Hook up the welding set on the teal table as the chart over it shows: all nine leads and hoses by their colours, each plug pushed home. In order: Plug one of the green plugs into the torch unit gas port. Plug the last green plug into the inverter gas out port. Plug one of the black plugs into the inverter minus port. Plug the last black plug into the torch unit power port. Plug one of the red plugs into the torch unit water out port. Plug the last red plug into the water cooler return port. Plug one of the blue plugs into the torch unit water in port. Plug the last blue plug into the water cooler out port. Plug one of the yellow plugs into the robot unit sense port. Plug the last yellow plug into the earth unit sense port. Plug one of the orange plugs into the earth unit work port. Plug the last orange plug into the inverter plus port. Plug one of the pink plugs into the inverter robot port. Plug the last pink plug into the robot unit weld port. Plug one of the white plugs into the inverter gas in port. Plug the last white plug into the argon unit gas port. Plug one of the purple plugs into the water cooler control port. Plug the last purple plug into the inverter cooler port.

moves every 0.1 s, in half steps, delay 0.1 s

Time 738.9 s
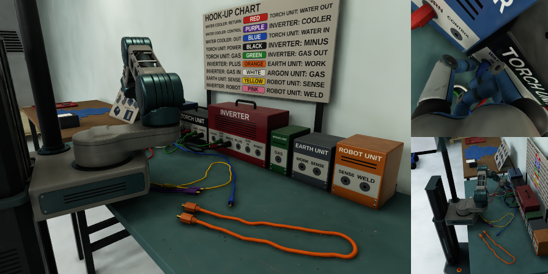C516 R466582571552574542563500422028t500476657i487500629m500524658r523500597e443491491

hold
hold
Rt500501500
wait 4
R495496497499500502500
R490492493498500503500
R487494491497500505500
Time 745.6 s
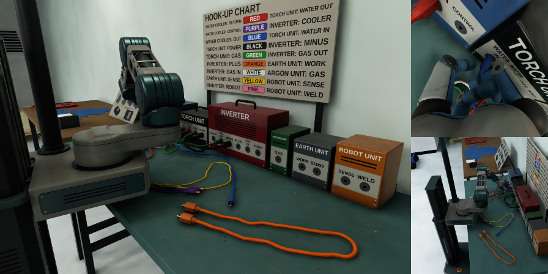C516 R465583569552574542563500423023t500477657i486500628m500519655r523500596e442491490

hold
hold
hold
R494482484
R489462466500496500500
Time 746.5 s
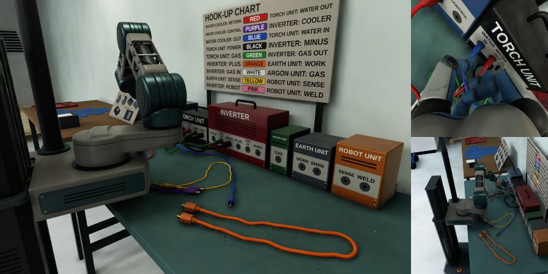C516 R464573556548574547570500428026t500478658i487500628m500522657r523500597e445481479

R535462398500476500500
R538468398500476500500
R540472397500476500500
R542474398500476500500
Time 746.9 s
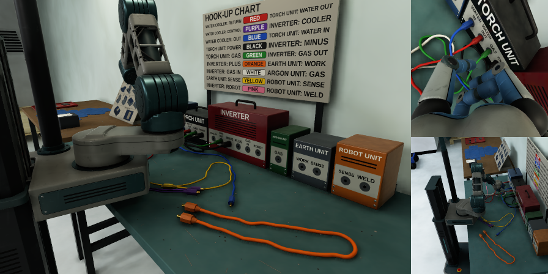C516 R471565535539573556581500442026t500478658i487500628m500522657r523500597e455468456

R545478398500478500500
R547480399498476499500
R549482398498476499500
R551484399500476500500e526476375
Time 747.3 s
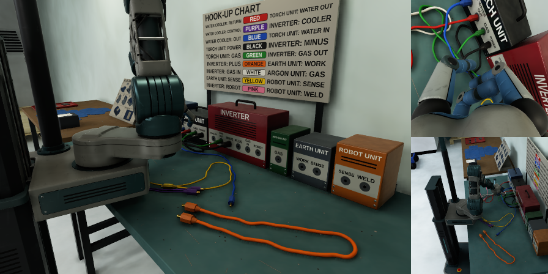C516 R480560514530573562590500457026t500478658i487500628m500522657r523500597e464459433

R551486399499476502500e508484373
R549484398500476500500e494488380
R553486400500476500500e486494396
R554486402502476501500e480500419
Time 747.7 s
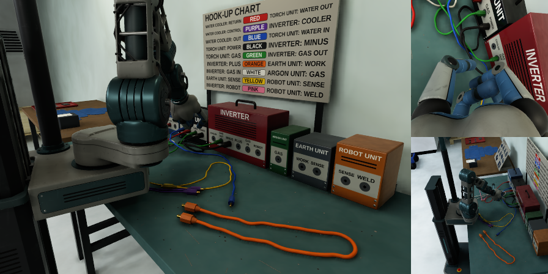C516 R491557491518573566597499474026t500478658i487500628m500522657r523500597e466455403

R554486402502476501500e484504438
R554488402502474501500e492512454
R557488405502474501500e509516462
R555490404502476501500e526514465
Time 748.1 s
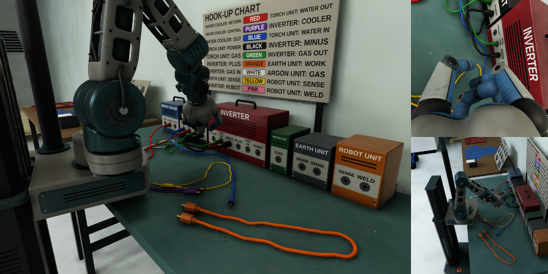C516 R502555471506572569600500491026t500478658i487500628m500522657r523500597e464457392

R552494412502478501500e533512469
R547498423500480500500e540518474
R538502436500484500500
R530504448500490500500
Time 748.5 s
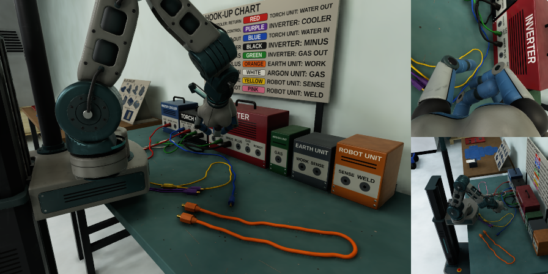C516 R510554456498572569600500504026t500478658i487500628m500522657r523500597e469459388

R519504472
R509500490500498500500
R501500498
hold
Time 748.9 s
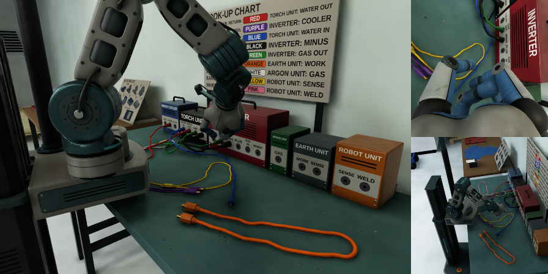C516 R513554451495572570600500507026t500478658i487500628m500522657r523500597e473460385

hold
R503498499493488500500
R505498496484476499500
R508498496479468495500
R506498494479464495500
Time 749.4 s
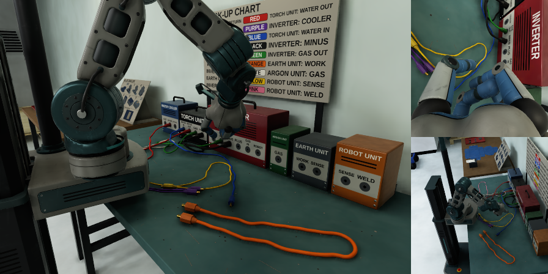C516 R513554450490575565599500516026t500478658i487500628m500522657r523500597e474460386

R506498494477458494500
R506500494477456492500
R506500494476452489500
R506500492477448487500
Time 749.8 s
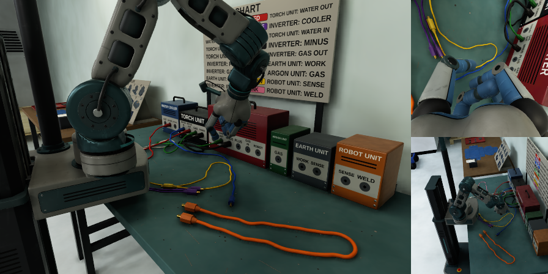C516 R514554448478585548590500543026t500478658i487500628m500522657r523500597e479461391

R507500490480444487500
R506500492482442483500
R504500491485440483500
R502502489488440485500
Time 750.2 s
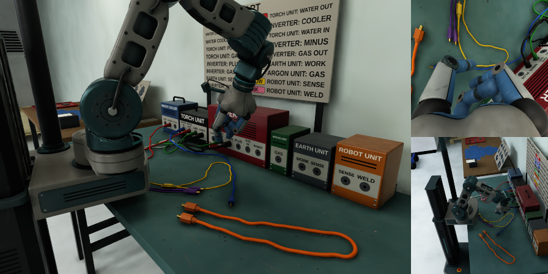C516 R516554445472593525567500574026t500478658i487500628m500522657r523500597e482461396

R502504489490440486500
R502504489495444487500e486506510
R502502489496446488500
R501502488497450491500
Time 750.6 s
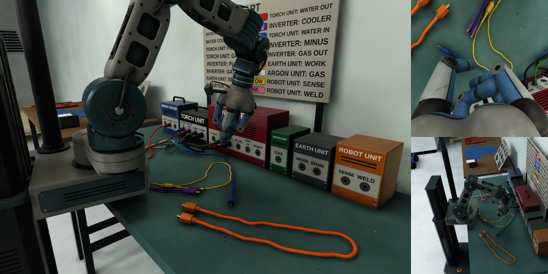C516 R516555442475597507526500597026t500478658i487500628m500522657r523500597e480462400

R504504491497454493500
R502506489498458496500
R502508487499464497500
R503514481501472498500
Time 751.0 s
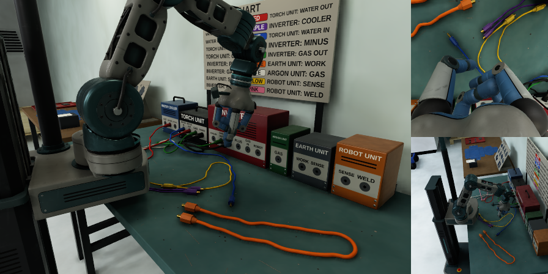C516 R517556440478598499497500600026t500478658i487500628m500522657r523500597e479462401

R503526473500478500500
R504534466499480502500
R502532472498474503500
R501522481498466503500
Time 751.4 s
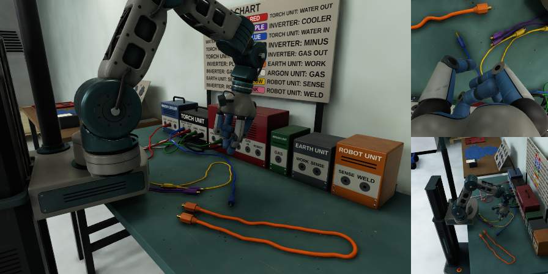C516 R518562434478597495477500597026t500478658i487500628m500522657r523500597e481463402

R501518488497458508500
R499520490494454513500
R499524490490450515500
R501524491486448517500
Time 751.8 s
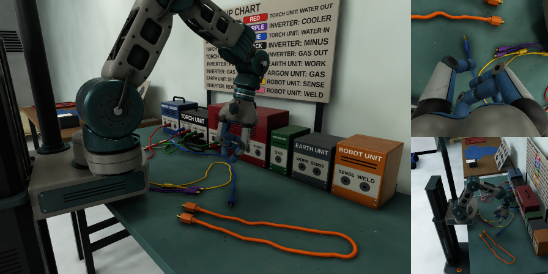C516 R517565431475596487452499588026t500478658i487500628m500522657r523500597e484465405

R500524493482446519500
R499528494477446520500
R498528496473448518500
R497526498472450517500
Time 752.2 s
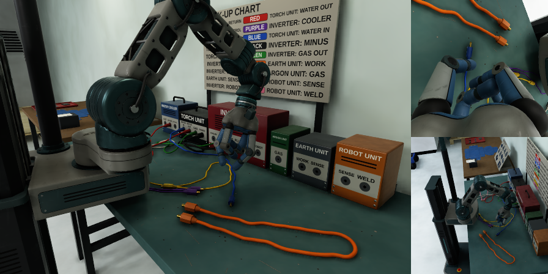C516 R517571428471588463420499560026t500478658i487500629m500522657r523500597e492470421

R496526499471454514500
R496524502471458511500
R496522502470462509500e504538590
R496520502471468507500
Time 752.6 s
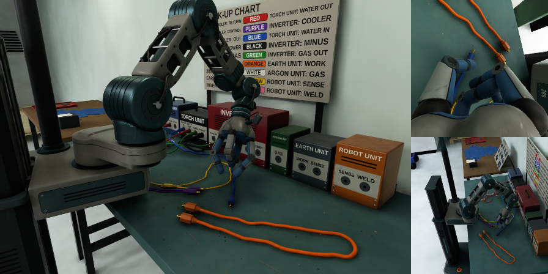C516 R517575428476577441407499536026t500478658i487500628m500522657r523500597e495475435

R497524501478474504500
R499524502484482502500
R497516501491490499500
R500506500
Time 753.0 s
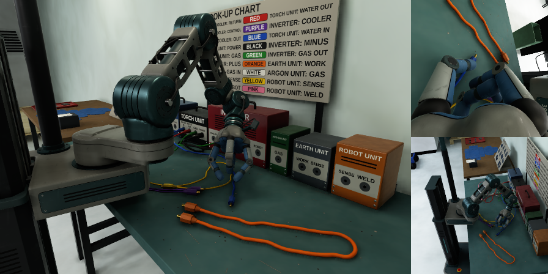C516 R517580427486566426402499518026t500478658i487500628m500522657r523500597e496482449

hold
hold
hold
R502512482
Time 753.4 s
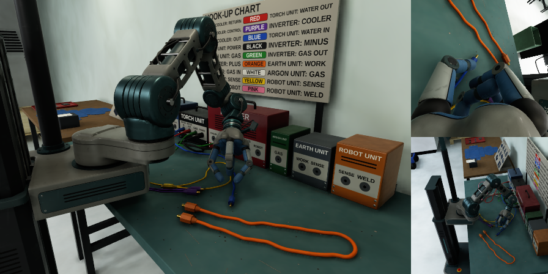C516 R517581427487565425401500516026t500478658i487500628m500522657r523500597e495483450

R505522465
R505530460500502500500
R505534467
R504536476
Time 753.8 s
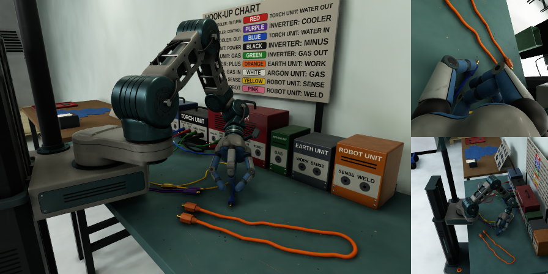C516 R518586420487564425402500517026t500478658i487500628m500522657r523500597e498486448

R504532483
R501526491
R499520497
hold
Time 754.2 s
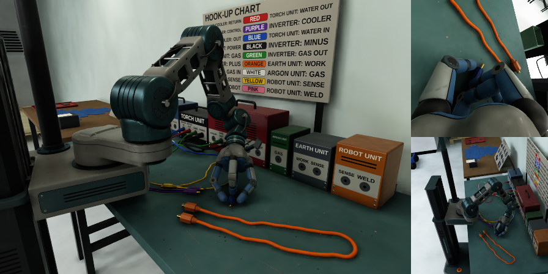C516 R518592418487564425402500517026t500478658i487500628m500522657r523500597e500489448

R500504500
R501504498502500501500
hold
hold
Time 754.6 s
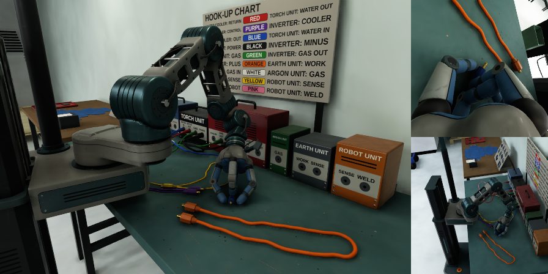C516 R518592418486565425402500517026t500478658i486500627m500522657r523500596e500489448

hold
R501500498501500498500
R501500498504500498500t500501500
R500500500503500499500
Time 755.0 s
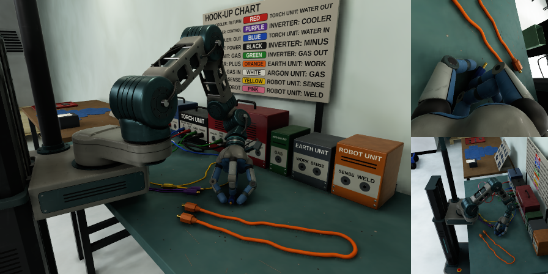C516 R518592418487567427402500517025t500478658i486500627m500522657r523500596e500488447

hold
Rt500499500
Rt500499500
hold
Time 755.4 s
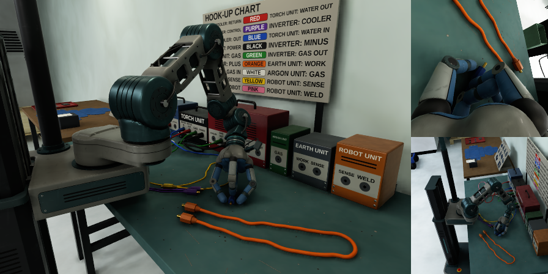C516 R518592418487567427402500518025t500478658i487500628m500522657r523500596e500488447

hold
Rt500508501m500492498
hold
Rt500509500m500492498
Rt500511498m500492498
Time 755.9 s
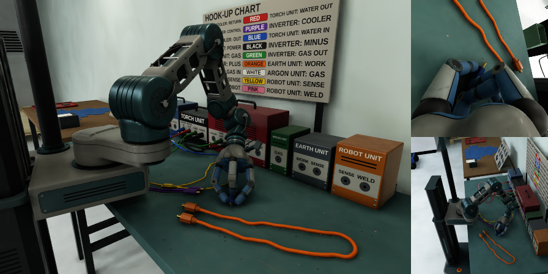C516 R518592418487567427402500518014t500484659i487500628m500517656r523500596e500488447

Rt500513496m500491497
Rt500515494
Rt500516492
Rt500514491m500489495
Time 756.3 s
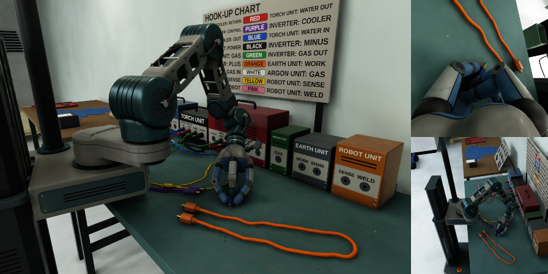C516 R518592418487567427402500518011t500488659i487500628m500518658r523500597e500488447

Rt500510493
hold
hold
hold
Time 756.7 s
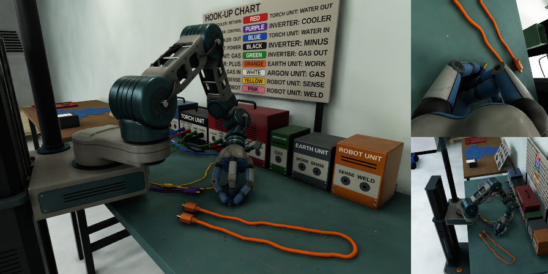C516 R518592418487567427402500518012t500488658i486500628m500518657r523500597e500488447

R497486498e489494488
R491470496502500501500e482480480
R485454494508506498500t500501500
R481448497515514496500
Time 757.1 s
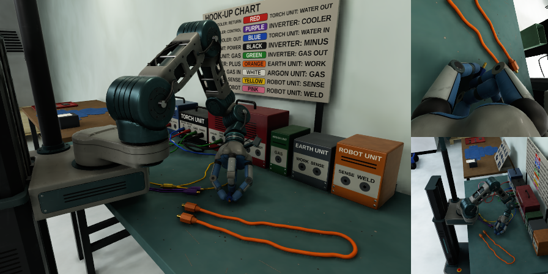C516 R517588418486568428402499518012t500488658i487500628m500519658r523500597e498486444

R475442498521520495500t500501499
R468438500526524493500t500505497
R459436504528528490500t500509495
R452434506531530490500t500512493
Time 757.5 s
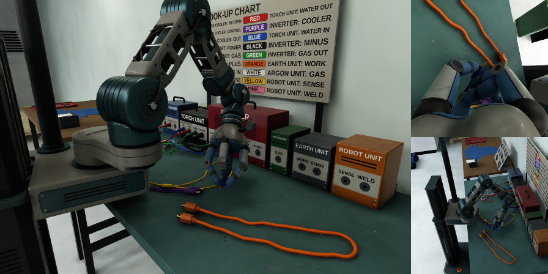C516 R511576418481579442405501532012t500485659i487500629m500516657r523500597e491472429

R443432512531534490500
R437430518531536487500
R433434525527536485500
R432438529524536485500
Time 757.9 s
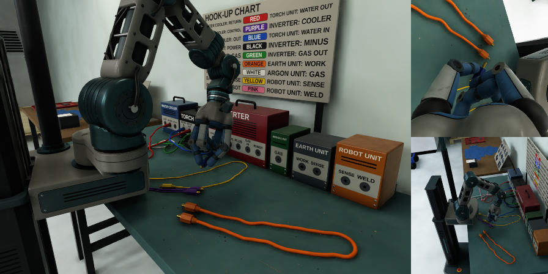C516 R497561422480593468417501555012t500488657i487500629m500518658r523500597e469458403

R433446535521534487500e418484432
R435452538518534488500
R438458542513530492500
R443464546509526497500
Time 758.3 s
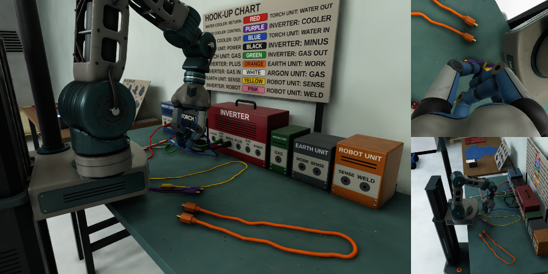C516 R485552429484597483430501572012t500488657i487500629m500519658r523500597e457456392

R446472551506520499500e499494487
R448478552502516501500e518496498
R453484552501522503500e523498508
R454488551499532504500e520500516
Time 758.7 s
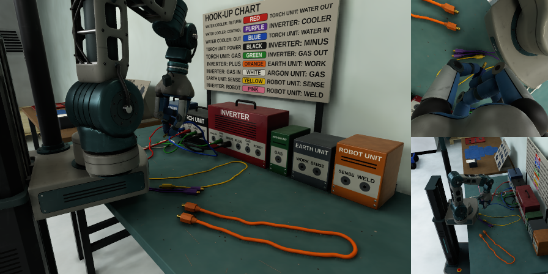C516 R474547440484598487441501581012t500488657i487500629m500519658r523500597e454454389

R451490554499540504500e520500521
R450494560499544504500e522502525
R447498568501548503500e526502530
R442500572501550503500e530500535
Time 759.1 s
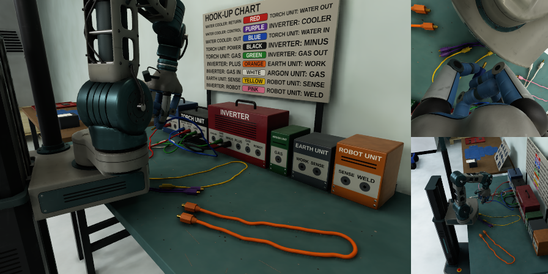C516 R464545451480598492466501594012t500488657i487500629m500519658r523500597e458454392

R441504576501552506500e530500542
R444508580501554506500e528500548
R444510583502556504500e526502551
R449512583502554504500e524502554
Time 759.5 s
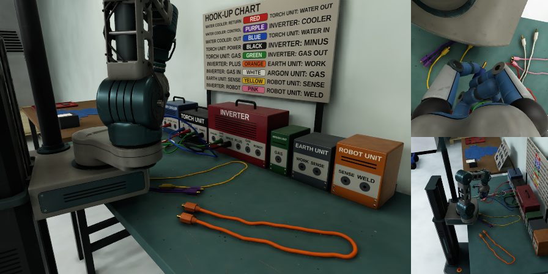C516 R451546469477597501508501600012t500488657i487500629m500519658r523500597e466454403

R454514580502550504500e518502556
R460514577502548504500e514502558
R465514573502544501500e508504556
R470514569502542501500e502506554
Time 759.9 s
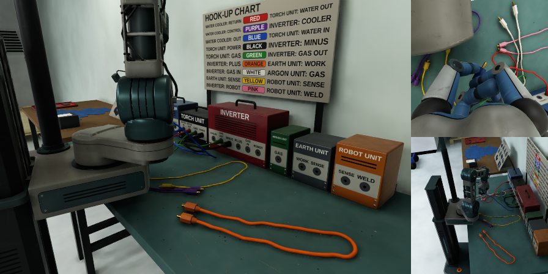C516 R443548483476597509537501593012t500488657i487500629m500519658r523500597e468455412

R475514565502536501500
R480514566503528502500
R480514573502522501500
R480514580503520499500
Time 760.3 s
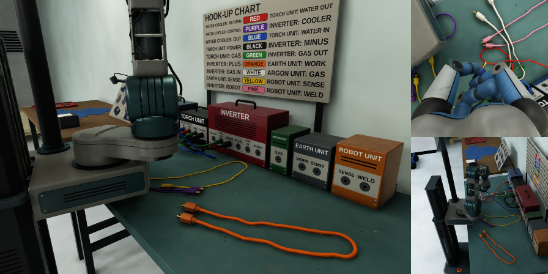C516 R438551499479597515559501580012t500488657i487500629m500519658r523500597e468457427

R478514582503528499500
R480514583502538501500
R481514589503544502500
R479516595504548501500
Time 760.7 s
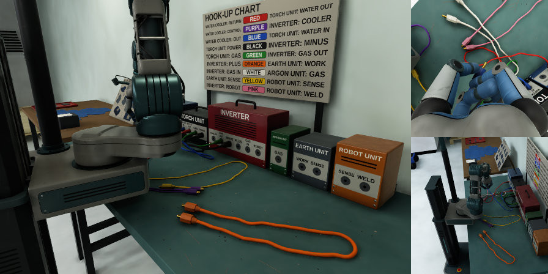C516 R434554514482597519574501567012t500488657i487500629m500519658r523500597e466460438

R478516601506554502500
R479518606508556503500
R482520609509556504500
R482520609511556502500e462546571
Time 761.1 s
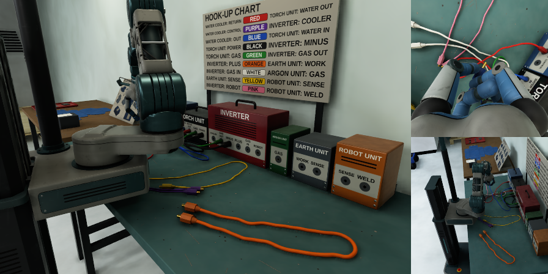C516 R430558535489596528594501534012t500488657i487500629m500519658r523500597e461465453

R482520609512556501500e457548575
R485522608514556500500e454550575
R488524610518556498500e447550578
R492526608519558496500
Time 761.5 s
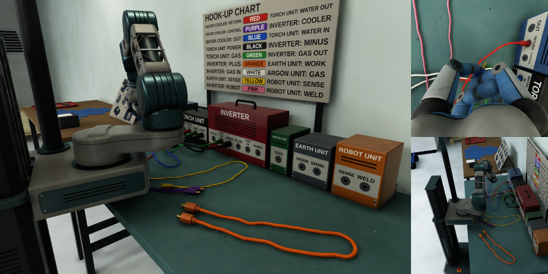C516 R427562558501593537600501495012t500488657i487500629m500519658r523500597e453475470

R494528609519558493500
R498532610519556493500
R503534603521554490500
R510536596521552487500
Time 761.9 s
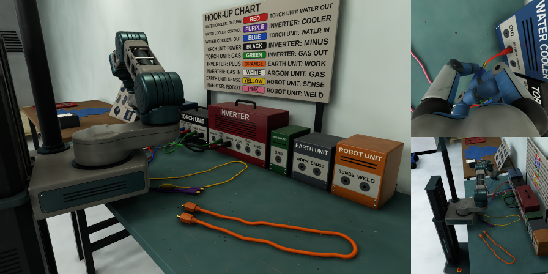C516 R427569583523587543588500452012t500488657i487500629m500519658r523500597e436491493

R514538587519548486500
R519540576517544485500
R523538559515538486500
R522534546513530487500
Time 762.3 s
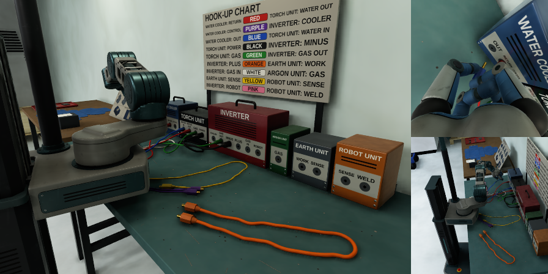C516 R431576598542580542571500429012t500488657i487500629m500519658r523500597e424502507

R522528532508520491500
R518520520504512493500
R512510511
hold
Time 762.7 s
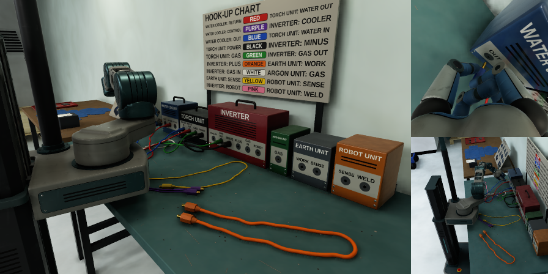C516 R435581604552576539560500420012t500488656i487500629m500519658r523500597e416512517

hold
hold
hold
hold
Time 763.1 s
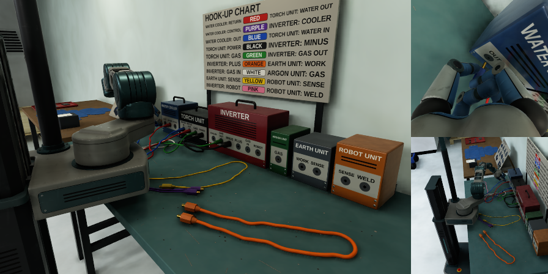C516 R435581604552576540561500421012t500488656i487500629m500519658r523500597e416512517

R506502506501510498500
R509506511501518498500
R508508513500516500500
R509504508500512500500
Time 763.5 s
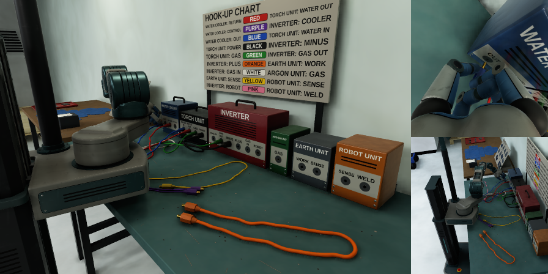C516 R436582606555575536554500416012t500488656i487500629m500519658r523500597e412514520

hold
R500500500501502498500
hold
hold
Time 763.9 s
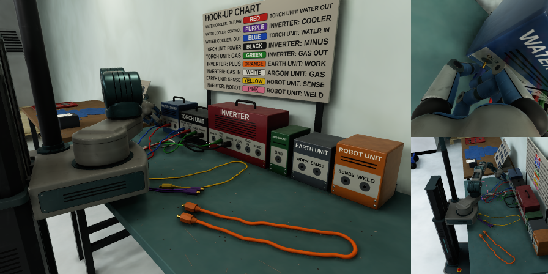C516 R437582606557575534551500414012t500488656i487500629m500519658r523500597e409516522

hold
R500500500
hold
hold
hold
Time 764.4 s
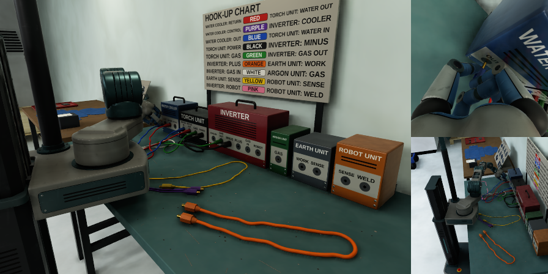C516 R437582606557575534551500414012t500488656i487500629m500519658r523500597e409517522

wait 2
R502500501
R504500505
R507500507
R508500506
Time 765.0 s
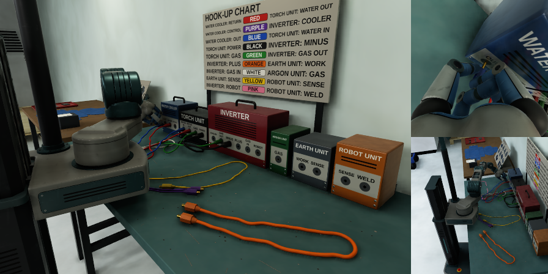C516 R438582607557575534551500414012t500488656i487500629m500519658r523500597e409517522

R508500503
hold
hold
hold
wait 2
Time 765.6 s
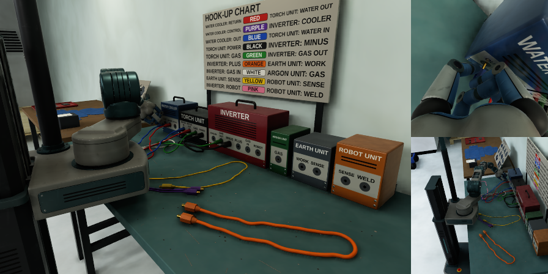C516 R438582607557575534551500414012t500489656i487500629m500520658r523500597e410517523

R508498506
R512496508
R513498509
R514498507t500499502
R513500506t500497504
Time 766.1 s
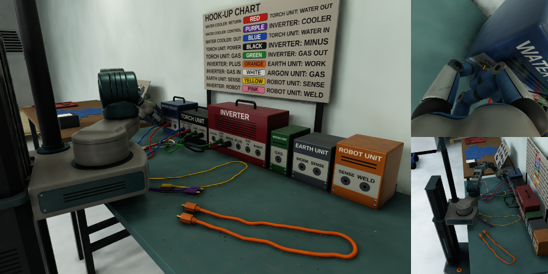C516 R439582608557575534551500414012t500490655i487500629m500520658r523500597e409517523

R511500505t500499503
Rt500500503
Rt500501501
Rt500501499
